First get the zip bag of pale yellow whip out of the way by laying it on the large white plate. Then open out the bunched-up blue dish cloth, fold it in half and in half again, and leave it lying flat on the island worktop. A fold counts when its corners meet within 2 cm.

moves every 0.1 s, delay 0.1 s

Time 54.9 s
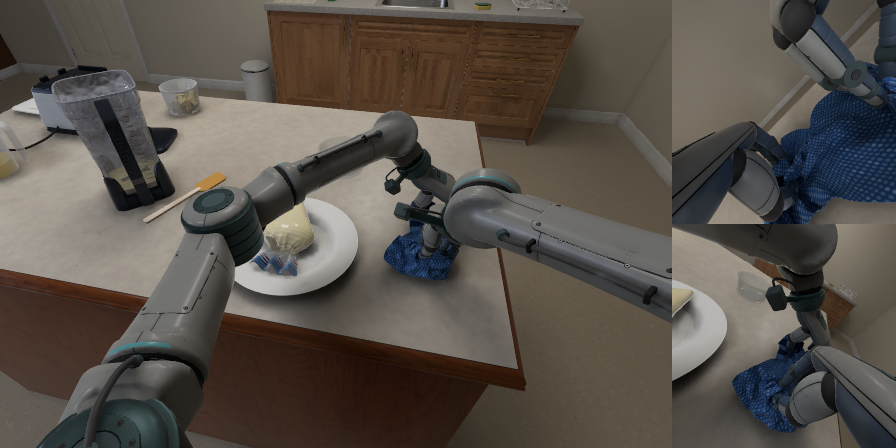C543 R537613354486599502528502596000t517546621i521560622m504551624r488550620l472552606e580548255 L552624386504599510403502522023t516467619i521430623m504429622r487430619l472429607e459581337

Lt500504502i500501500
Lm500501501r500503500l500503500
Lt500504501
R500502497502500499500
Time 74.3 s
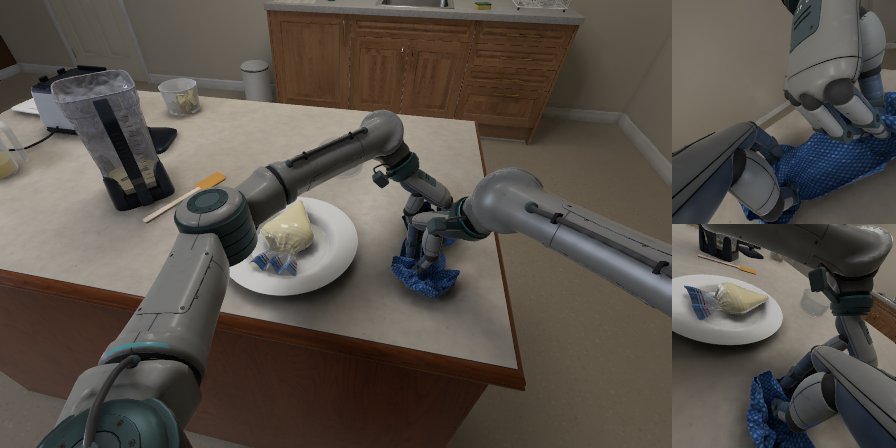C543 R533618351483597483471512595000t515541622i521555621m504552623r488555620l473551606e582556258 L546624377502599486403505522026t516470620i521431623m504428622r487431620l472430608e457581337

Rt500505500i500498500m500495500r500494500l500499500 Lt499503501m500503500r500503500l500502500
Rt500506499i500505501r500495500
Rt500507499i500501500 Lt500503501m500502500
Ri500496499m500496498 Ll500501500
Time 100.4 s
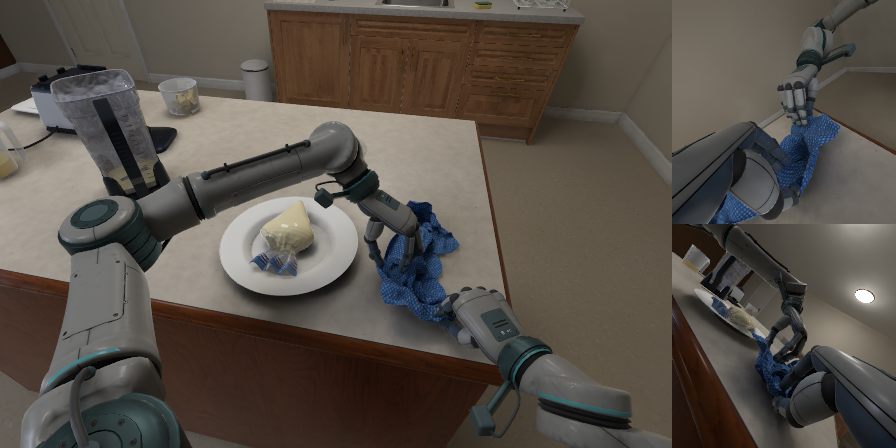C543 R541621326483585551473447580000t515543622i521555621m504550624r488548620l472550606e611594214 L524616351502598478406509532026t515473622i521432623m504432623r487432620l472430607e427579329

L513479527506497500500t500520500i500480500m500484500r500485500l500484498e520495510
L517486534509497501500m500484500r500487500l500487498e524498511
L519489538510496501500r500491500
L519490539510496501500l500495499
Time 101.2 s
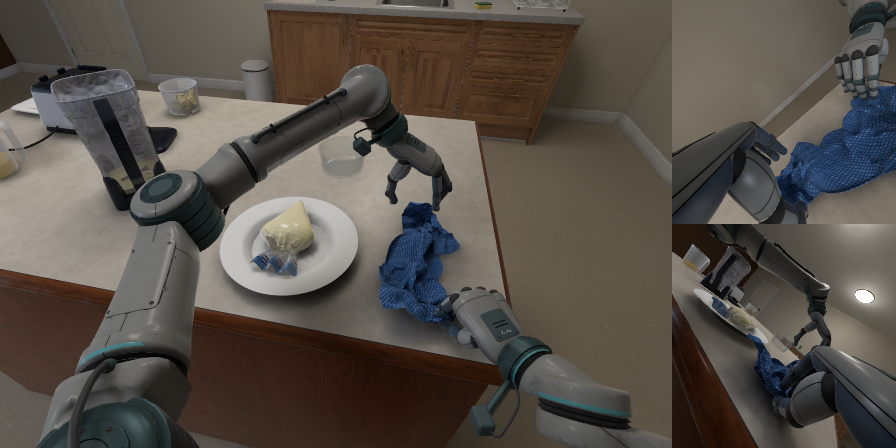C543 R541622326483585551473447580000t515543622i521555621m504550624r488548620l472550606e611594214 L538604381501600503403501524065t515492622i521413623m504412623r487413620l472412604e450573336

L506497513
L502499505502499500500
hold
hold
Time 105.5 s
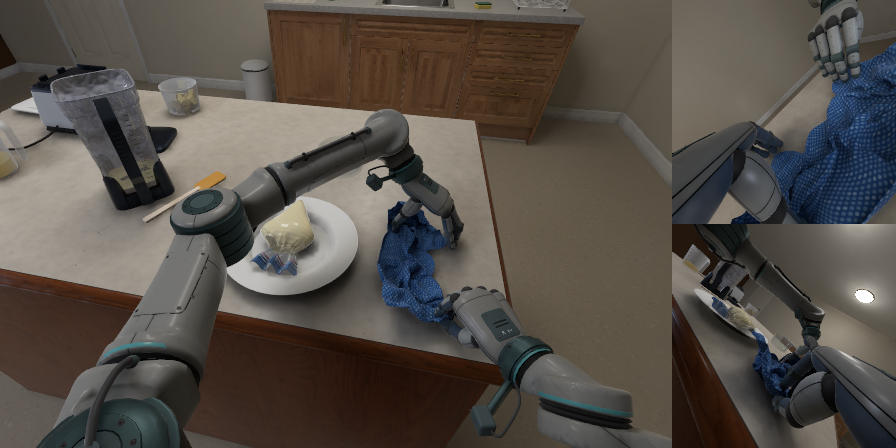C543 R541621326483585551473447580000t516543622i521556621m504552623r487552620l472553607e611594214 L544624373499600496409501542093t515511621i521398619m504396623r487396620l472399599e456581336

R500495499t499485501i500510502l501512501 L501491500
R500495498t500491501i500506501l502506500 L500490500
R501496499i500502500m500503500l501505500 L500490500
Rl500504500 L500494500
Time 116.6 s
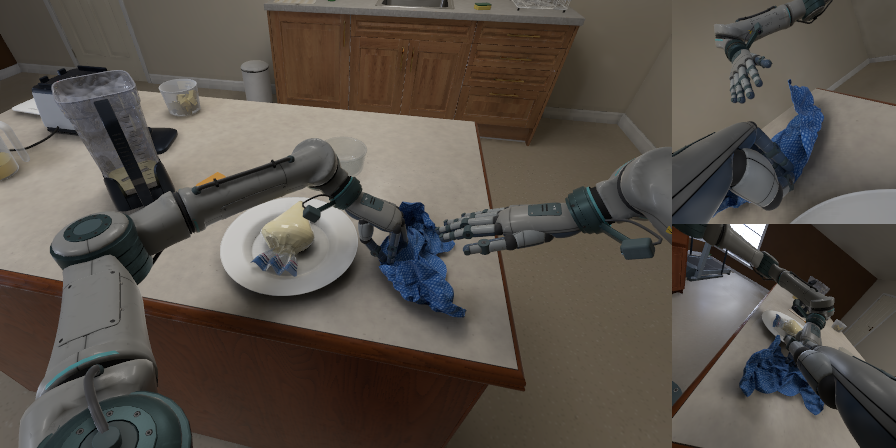C543 R561606338484599493411489545026t555604575i527640592m504649597r483642592l461621581e595572250 L523625361518597485406521525000t516457620i521443622m504443623r487448620l472446607e422584327

Rt508496501
Rt527473511i498497502m500497502
Rt528439528i496494505m500492505r501499501l502501499
Rt501409537i495492505m500488505r503494505l504502498
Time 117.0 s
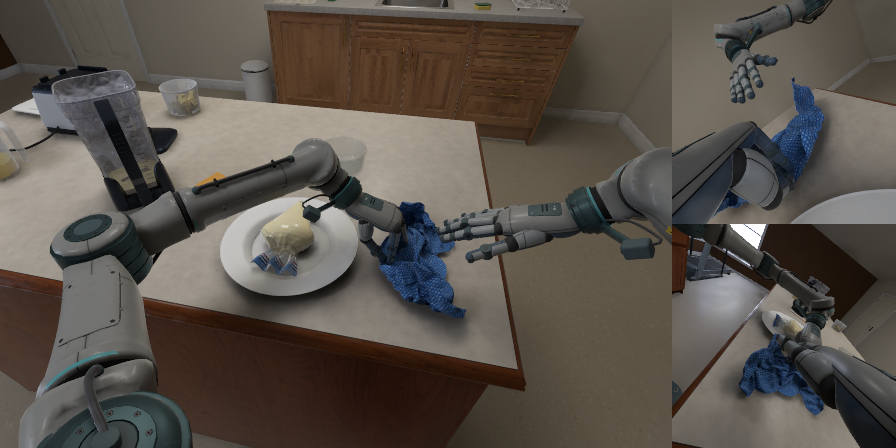C543 R561606338484599493411489545048t579579587i525637595m504646600r483642592l461621580e595572250 L523625361518597485406521525000t516457620i521443622m504443623r487448620l472446607e422584327

Rt456397527i497494504m500489503r504493505l506503497
Rt436416505m500493500l505502497
Rt449454494m500495500r502496502
Rt473478488r501497502
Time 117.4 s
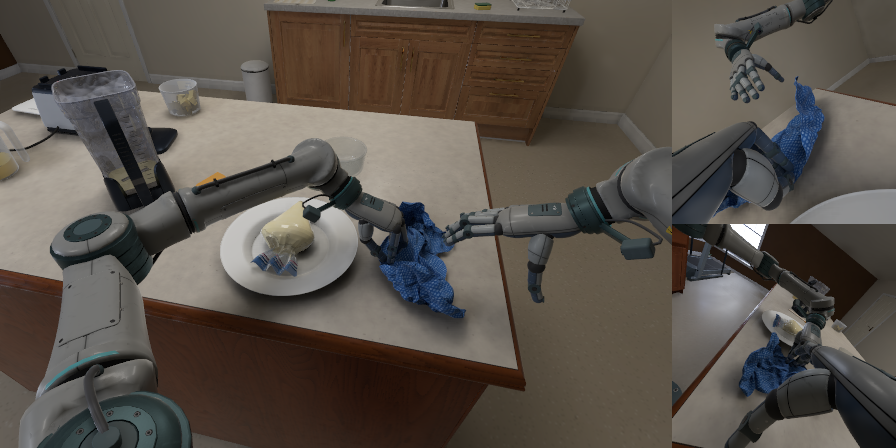C543 R561606338484599493411489545093t525471613i522631599m504634602r487635597l467624577e595572250 L523625361518597485406521525000t516457620i521443622m504443623r487448620l472446607e422584327

hold
Rt496503500i500494505m500495504r500495505l501498503
R501500498498506501500t499509508i500486512m500487511r500487511l503491511
R501498494496513502500t499512509i500486511l503492510
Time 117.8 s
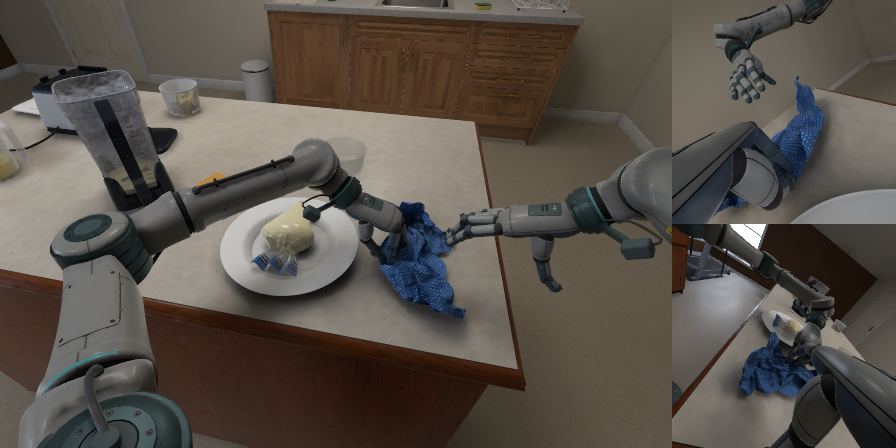C543 R561606338484598492413489548093t515469610i522625605m504627607r487628604l469621581e596572248 L523625361518597485406521525000t516457619i521443622m504443623r487448620l472446607e422584327

R502497492496517502500t500510506i500486510m500488509r500488510l503492509
R501496492496517502500t500511505i500486508m500488508r500489508l502491508
R501497493496517503500t500509504i500488508m500488508r500489508l501489509
R502496493496518503500i500489506m500488507r500487506l500489508
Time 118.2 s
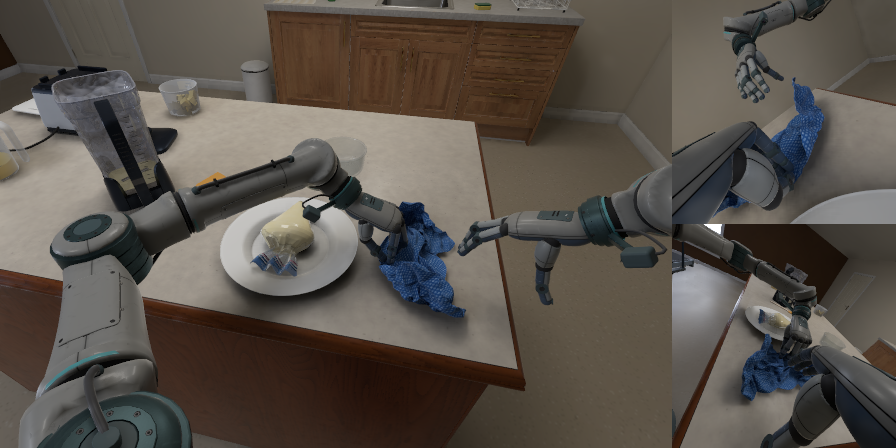C543 R561604334478597491429490569093t515482618i522607617m504611619r487613616l472609593e602569239 L523625361518597485406521525000t516457619i521443622m504443623r487448620l472446607e422584327

R502497492496517503500t500503501i500490504m500488503r500486504l500490507
R501497492496517502500t500502501i500489503m500488501r500487502l500491505e509494481
R500498493496517503500t500506502m500487500r500487500l500493504
R499499494496517503500t500509502m500487500r500489500l500495503
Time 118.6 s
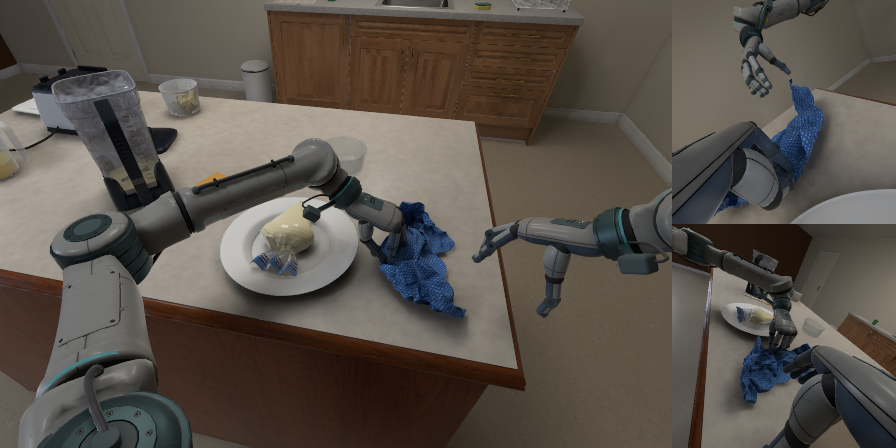C543 R562603330472596492450492586093t515488621i522595621m504596623r488596620l472597601e606565231 L523625361518597485406521525000t516457619i521443622m504443623r487448620l472446607e422584327

R499500495497517503500t500512501i500496501m500487500r500489500
R498502495497517504500i499486501m500488500r500489500l501492503
R497503496497517505500t500512500i499488501m499495500r500495500l501490503
R496503497498517504500t500512500m499496500r500496500l501491503
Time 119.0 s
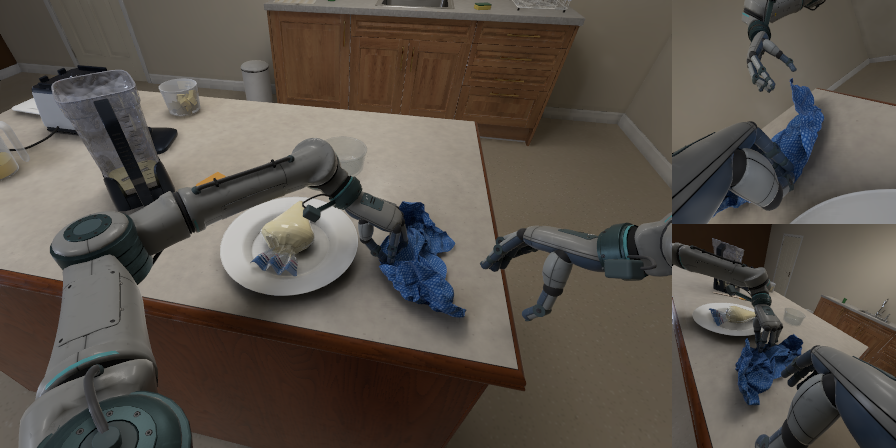C543 R560603328464593496475494597067t515501622i521583623m504582623r488583620l472588604e608561224 L523625361518597485406521525000t516457619i521443622m504443623r487448620l472446607e422584327

R495504497498517504500t500511500i500497500r500498500l500494502
R495505497498517504500t500510500l500501500e500490489
R495505498499517504500t500505500i500495500m500497500l500498501
R495505498499517505500t500499500i500499500m501500500
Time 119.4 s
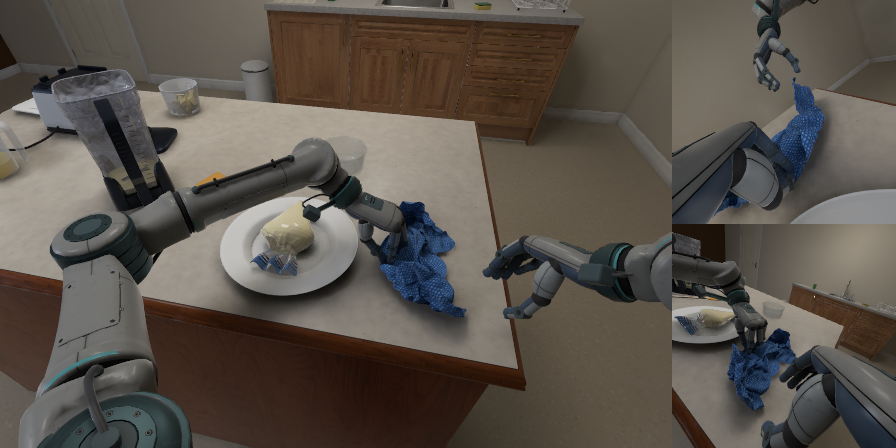C543 R558604327459591505501495600051t515513622i521579623m504580623r488581620l472585606e608555219 L523624361518597485406521525000t516457620i521443622m504443623r487448620l472446607e422584327

R494505497499517505500t500504499i500497500m500499500
R494505497498517505500t500502500i500502500m500501500
R494505497498517505500
R495505498499517504500e490480500
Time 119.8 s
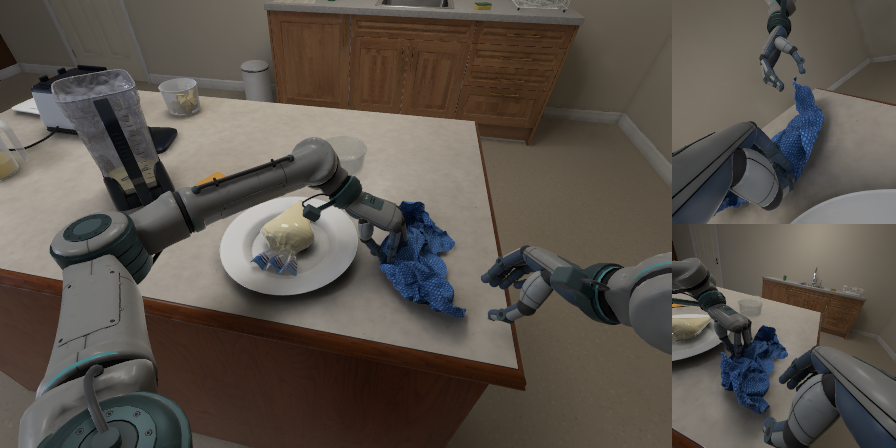C543 R555606326454588514527498596049t515515622i521579623m504580623r488581620l472582606e604546217 L523624361518597485406521525000t516457619i521443622m504443623r487448620l472446607e422584327

R497504499499512503500e493488501
hold
hold
hold
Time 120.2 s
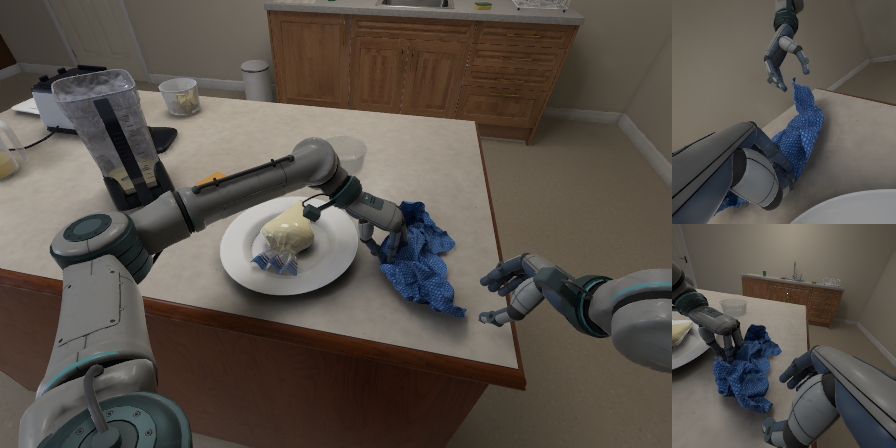C543 R554607325453586519537500593050t515515622i521580623m504580623r488581620l472582606e603543217 L523624361518597485406521525000t516457620i521443622m504443623r487448620l472446607e422584327

R495510505497500494500
R491520509495500488500
R488526510495500487500 L499506501
R489526508496500490500
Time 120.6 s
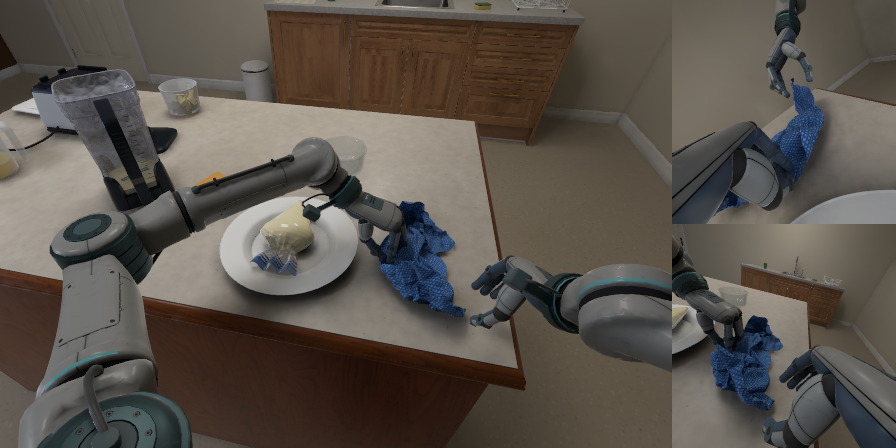C543 R552614328465593514537500593050t515515622i521580623m504580623r488581620l472582606e597538226 L523624361518597485406521525000t515457619i521443622m504443623r487448620l472446607e423584327

R492524505498500495500e492503521
R494520504e498508514
R497512503
hold
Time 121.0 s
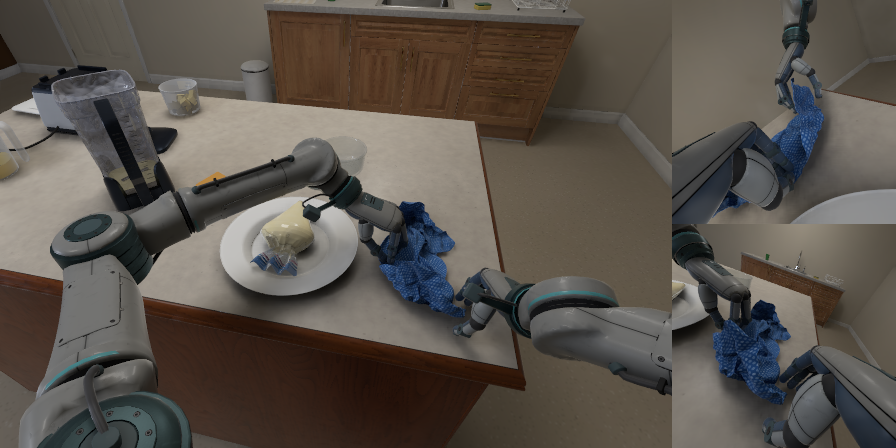C543 R549622329469594512537500593050t515515622i521580623m504580623r488580619l472582606e595540233 L523624361518597485406521525000t515457619i521443622m504444623r487448620l472446607e422584327

hold
Rt500505500i500494500m500495500r500495500l500495501
hold
Rm500495500l500495501
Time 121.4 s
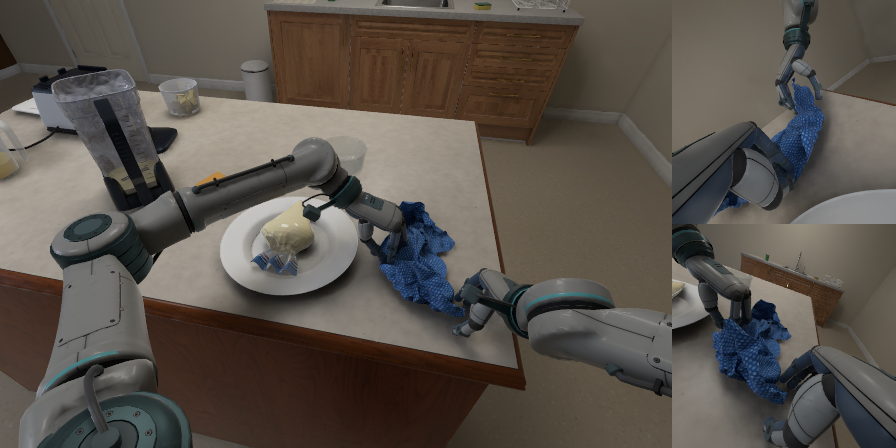C543 R549622329470594513537499593043t515518622i521575623m504576623r488578619l472578607e595540233 L523624361518597485406521525000t515457619i521443622m504443623r487448620l472446607e422584327

Ri500496500m500495500r500495500l500495501
Ri500496500m500495500r500495500l500495500
Rt500503500i500496500m500495500r500495500l500495500
Rt499504500i500496500m500495500r500495500l500495500
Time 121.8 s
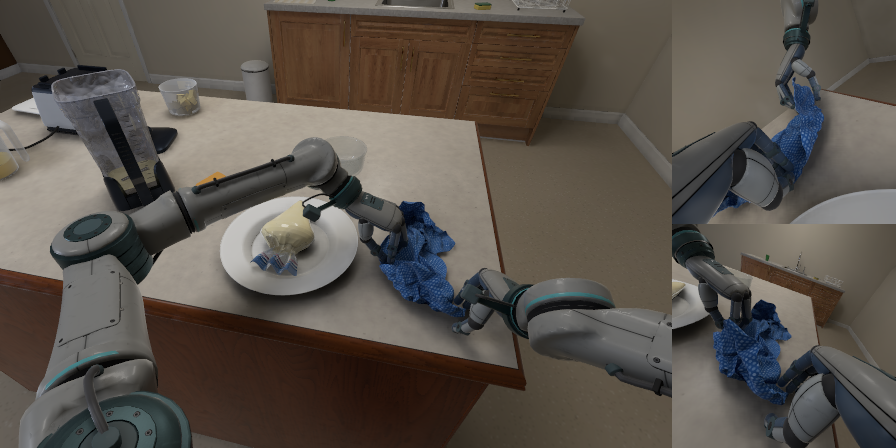C543 R549622329470594513537499593035t516520622i521571623m504570623r488574619l472572608e595540233 L523624361518597485406521525000t515457619i521443622m504443623r487448620l472446607e422584327

Rt499505500i500496500m500495500r499495500l500493500
Rt500505500i500496500m500495500r499495500l500494500
Rt500505500i500496500m500495500r500495500l500494500
Rt500505500i500496500m500495500r500495500l500496500
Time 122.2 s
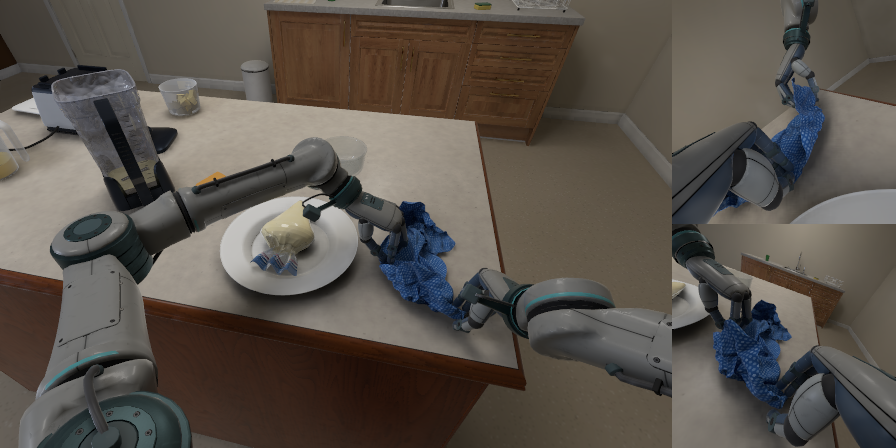C543 R549622329470594513537499593024t515526622i521566623m504564623r488570620l472565608e595540233 L523624361518597485406521525000t515457619i521443622m504443623r487448620l472446607e422584327

Rt500505500i500495500m500495500r500494500l500496500
Rt500505500i500495499m500495500r500494500l500496500
Rt500505500i500495499m500495500r500494500l500496500
Rt500505500m500495500r500494500l501496500
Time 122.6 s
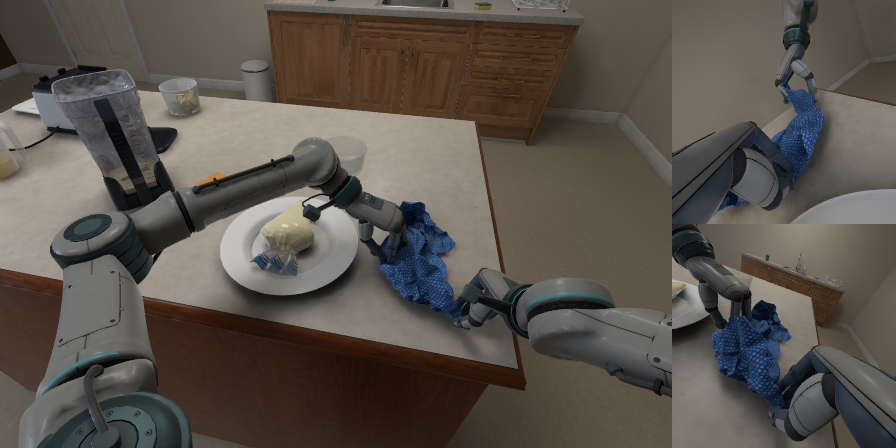C543 R549622329470595513537499593012t515532622i521560622m504558623r488564620l472560608e595540233 L523624361518597485406521525000t515457619i521443622m504443623r487448620l472446607e422584327

Rt500505500i501500500m500495500r500494500l501496500
Rt500505500i501500500m500495500r500494500l500495499
Rt500505500m500495500r500494500l500496499
Rt500505500m500495500r499494500l500496499
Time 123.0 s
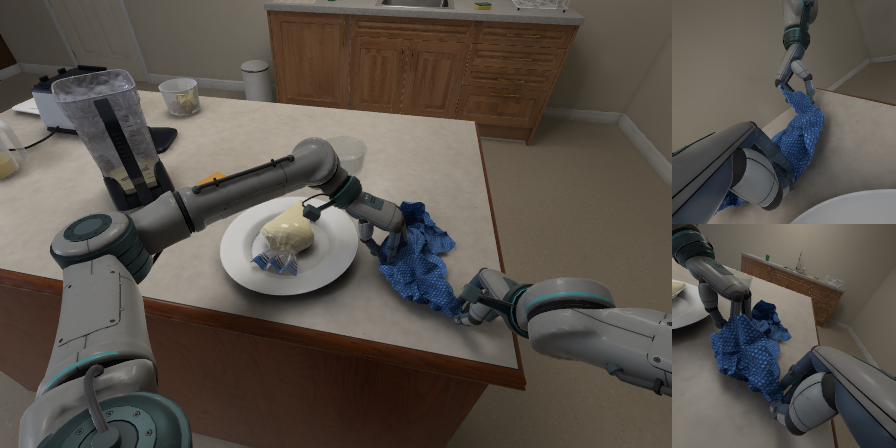C543 R549622329470595513537499593003t515538622i521559622m504552623r488557620l472554607e595540233 L523624361518597485406521525000t515457619i521443622m504443623r487448620l472446607e422584327

Rt500505500i500505501m500496500r499494500l500501500
Rt500506500r500494500
Rt500506500r500494500
Rt500507499
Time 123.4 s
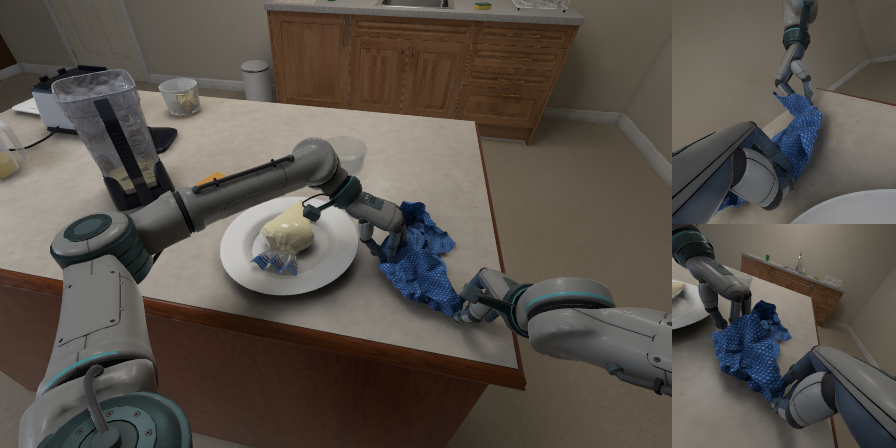C543 R549622329470595513537499593000t516542623i521563623m504550624r488549620l472555607e595540233 L523624361518597485406521525000t515457619i521443622m504443623r487448620l472446607e422584327

Rt500505497i499498499m501496498r500500499l500497500
Rt500511495i499494499m501494498
Rt501515492i499491498m501493496
Rt500515493
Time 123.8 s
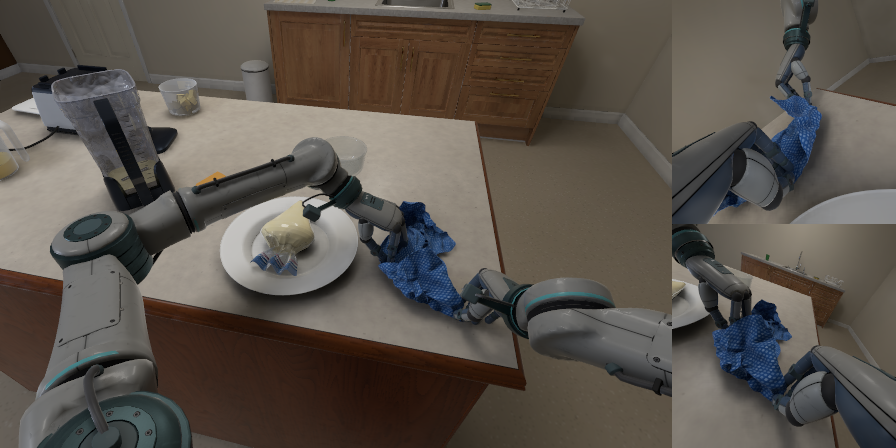C543 R549622329470594512537500593000t517546622i521560622m504549624r488549619l472552607e595540233 L523624361518597485406521525000t515457619i521443622m504443623r487448620l472446607e422584327

hold
Rr500500501
hold
hold
hold
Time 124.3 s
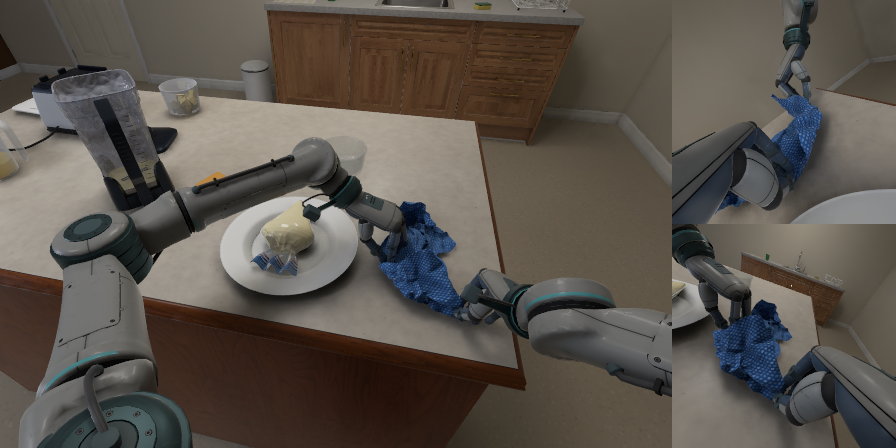C543 R549622329470594512537500593000t517547621i521560622m504548623r488548619l472552607e595540233 L523624361518597485406521525000t515457619i521443622m504443623r487448620l472446607e422584327

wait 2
L498491503499499501500t500507502i500498500m499498500r500498500l500498500
L496476506498497501500t499514503i500490502m499491501r500493500l499490501
L497466506497492501500t500519502i500483502m500482501r500475501l499480501
Rm500495498 L498465503496487503500t500518501i500485501m500486500r500476500l500478499
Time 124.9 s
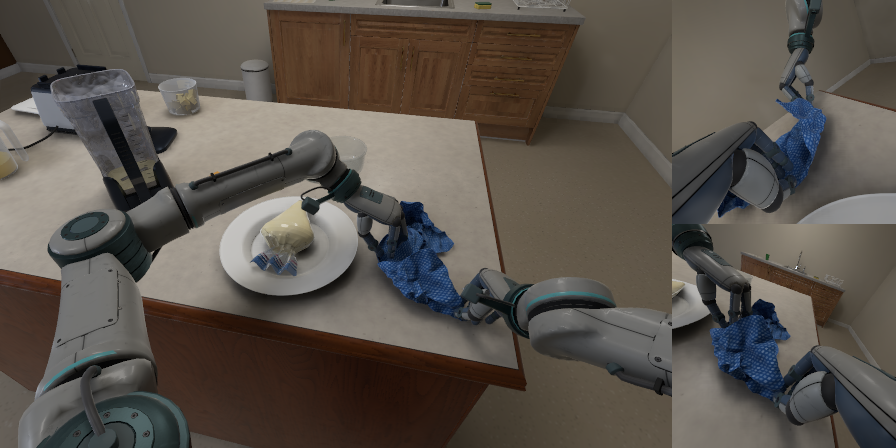C543 R549622329470595512537500593000t517548621i521560622m504547622r488547619l472552607e595540232 L522618362517597484404521521015t515467622i521437623m504438623r487443620l472440608e421581326

L499471500496485503500i500488500m500488499l501485499
L500477499496484503500i500493499m500494499l501492499
L501480499496483504500i500496499
Rm501498499 L502481498496483504500
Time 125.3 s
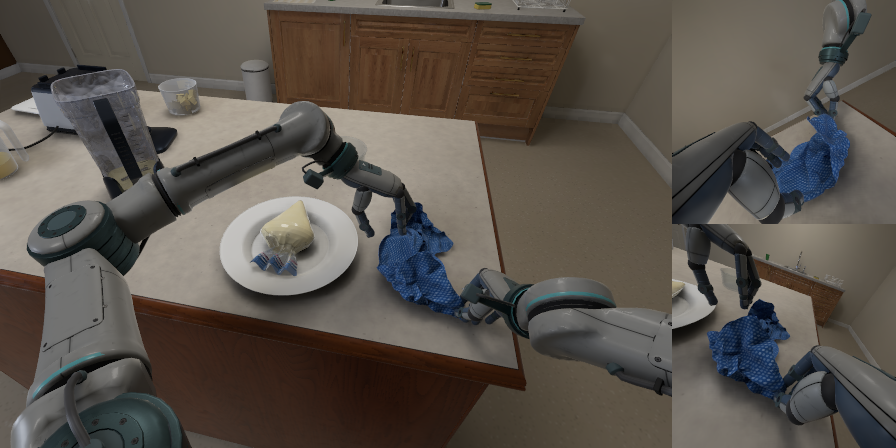C543 R549622329470594512537500593000t517549621i520561622m504545621r488548619l472552607e595540232 L521606362516597482401516497044t515481622i521422624m504423623r487422620l472421607e419578325

L502482497496484503500i500501499
L502484497496484503500
L503487495496483502500
L504490493496483502500
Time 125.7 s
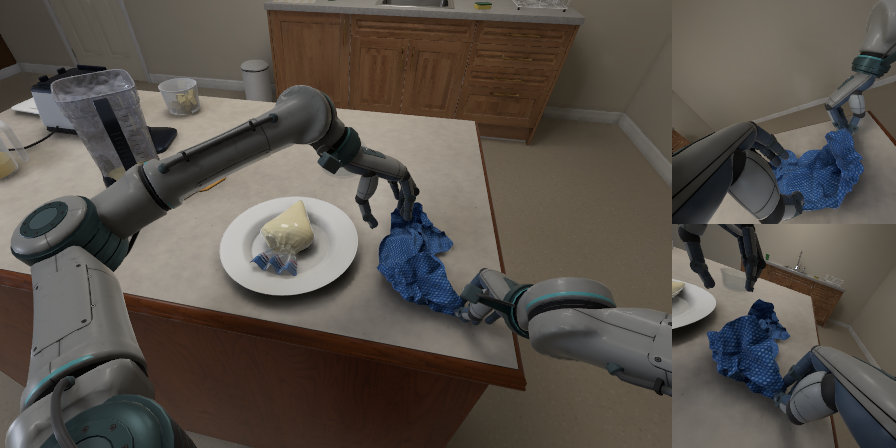C543 R549622329470594512537500593000t517549621i521561622m505545622r488547619l472552607e595540232 L522598361516597480405510471045t515482622i521423623m504422623r487422620l472420607e417575324

L505494492496484501500
L506496490496483501500
L507497489496483501500
L507497489496483501500
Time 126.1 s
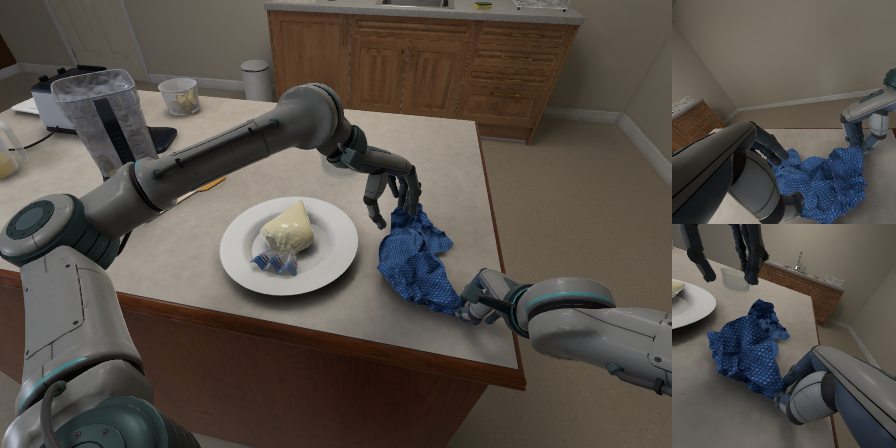C543 R549622329470594512537500593000t517549621i521561622m505545622r488547619l472552607e595540232 L525595356519596479415505447045t515482622i521423623m504422623r487422620l472420607e416574323

L506498489496483501500
L506498489496483500500
L507498489496483500500
L507498489495483501500
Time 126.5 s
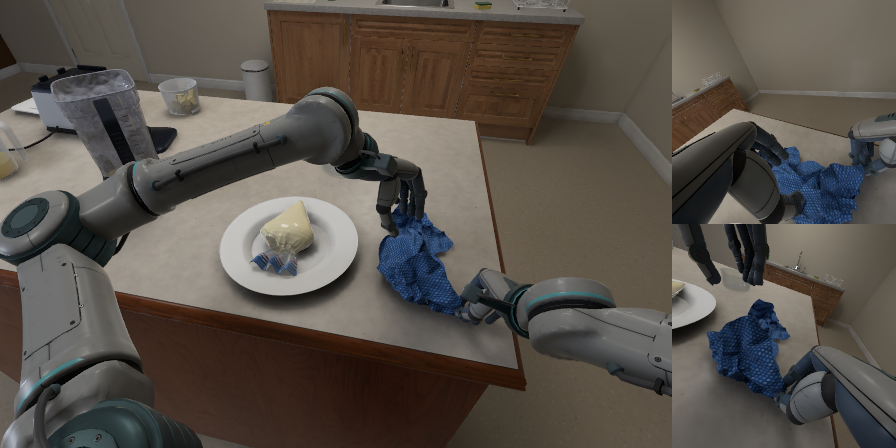C543 R549622329470594512537500593000t517549621i521561622m505545622r488548619l472552607e595540232 L527594352524595479432501427045t515482622i521423623m504422623r487422620l472420607e416572323

L507498489495483501500
L506498490496484501500e509499506
L504498494498490500500
hold
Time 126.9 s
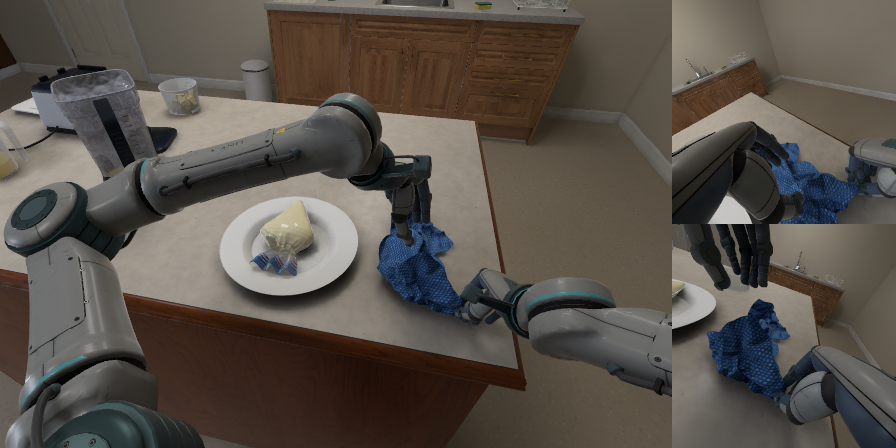C543 R549622329470594512537500593000t517549621i521561622m505545622r488548619l472552607e595540232 L530593347528594479451495413045t515482622i521423623m504422623r487422620l472420607e420571325

L500500500
hold
hold
hold
L501513498
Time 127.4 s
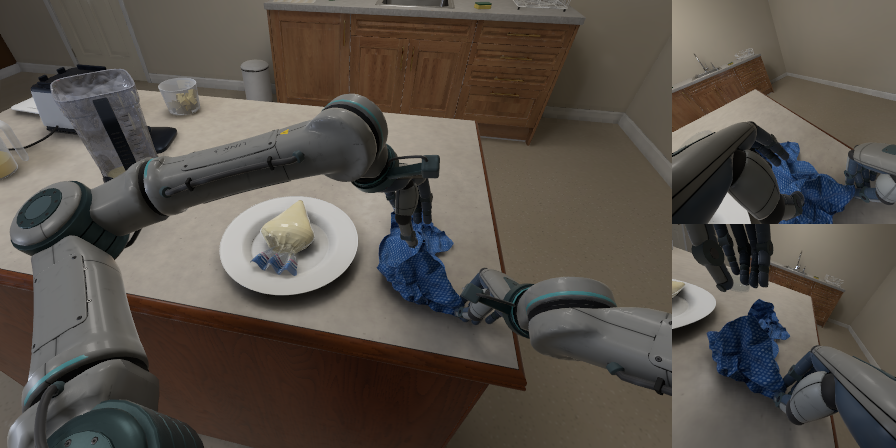C543 R549622329470594512537500593000t517549621i521561622m505545622r488547619l472552607e595540232 L530593347528594480452495412045t515482622i521423623m504422623r487422620l472420607e420571325

L502526495
L503528494
L502523495
L501513498
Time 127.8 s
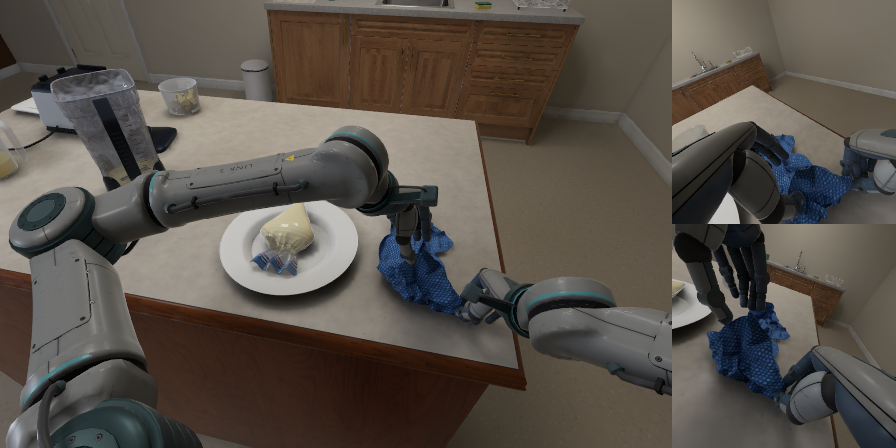C543 R549622329470594512537500593000t517549621i521561622m505545622r488547619l472552607e595540232 L531603344528594480452495412045t515482622i521423623m504422623r487422620l472420607e418574325

hold
L500501500
hold
Lt500494499i500505500m500505500r500506500l500505501
hold
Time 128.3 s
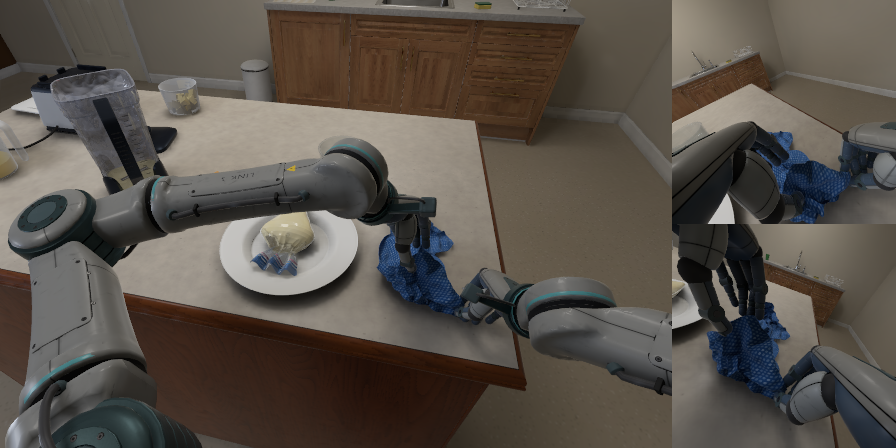C543 R549622329470594512537500593000t517549621i521561622m505545622r488547619l472552607e595540232 L531605344528594479452495412043t515481622i521424623m504423623r487423620l472421607e418574325

Lt500495500m500505500r500506500l500505501
Lt500497500i500504500m500505500r500506500l500505500
Lt500497500m500505500r500506500l500505500
Lt500496500i500504500m500505500r500506500l500505500
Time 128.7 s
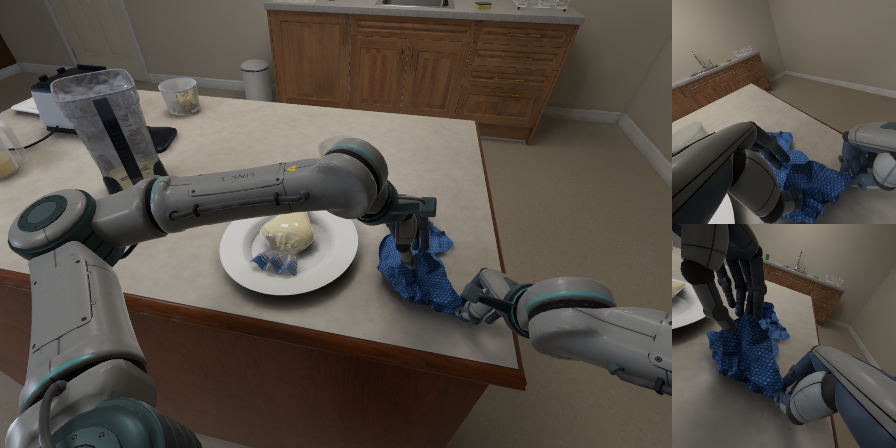C543 R549622329470594512537500593000t517549621i521561622m505545622r488547619l472552607e595540232 L531605344528594479452495412031t515475622i521430623m504431623r487431620l473429608e418574325

Lt500496500i500504500m500505500r500507500l500506500
Lt500496500i500504500m500505500r500506500l500506500
Lt500496500i500504500m500505500r500507500l500505500
Lt500496500i500504500m500505500r500506500l500505500
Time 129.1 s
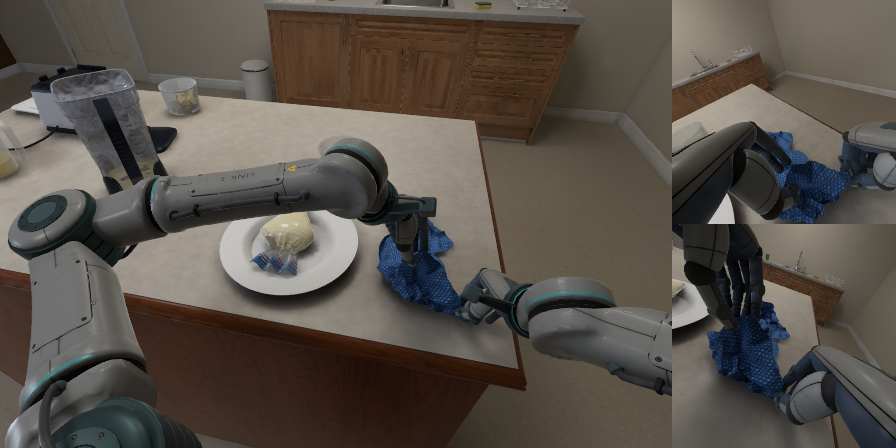C543 R549622329470594512537500593000t517549621i521561622m505545622r488547619l472552607e595540232 L531605344528594480452495412021t515471622i521434623m504437623r487439620l473435608e418574325

Lt500496500i500504500m500505500r500506500l500504500
Lt500495500i500504499m500505500r500507499l500505500
Lt500495500i500505499m500505500l500504500
Lt500495500i500503499m500505500l500505500
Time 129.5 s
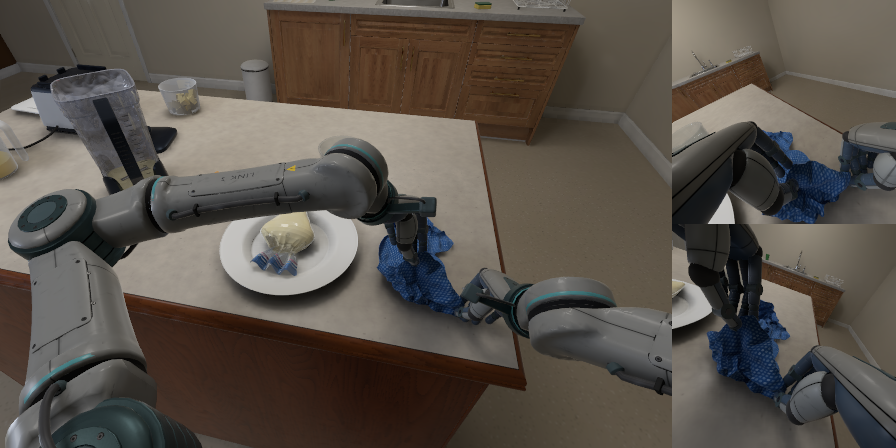C543 R549622329470594512537500593000t517549621i521561622m505545622r488547619l472552607e595540232 L531605344528594480452495412009t516465622i521440622m504443623r487447619l472441608e418574325

Lt499495500i500501500m500505500l500505499
Lt499495500m500504500l500504499
Lt500495500
Lt500495500i500502500
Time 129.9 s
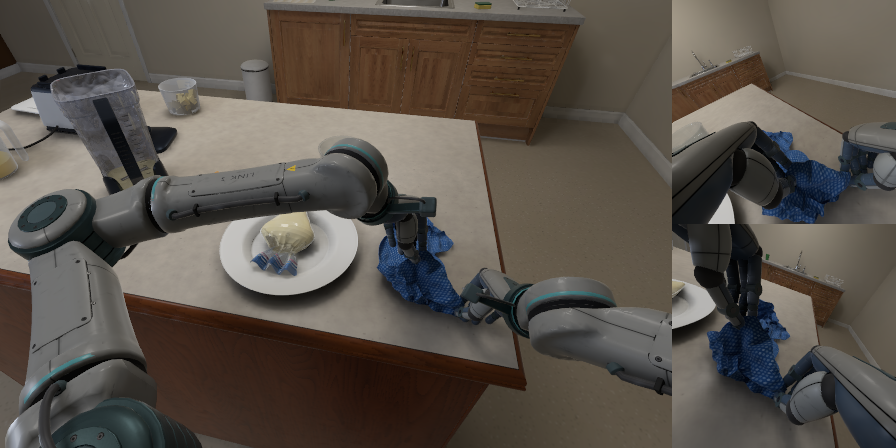C543 R549622329470594512537500593000t517549621i521561622m505545622r488547619l472552607e595540232 L531605344528594479452495412000t515460622i521441622m504448623r487448619l473446607e418574325

Lt500495500i500504499m500505500r500504500l500499501
Lt500495500
Lt500495499i500504499
Ll500504499
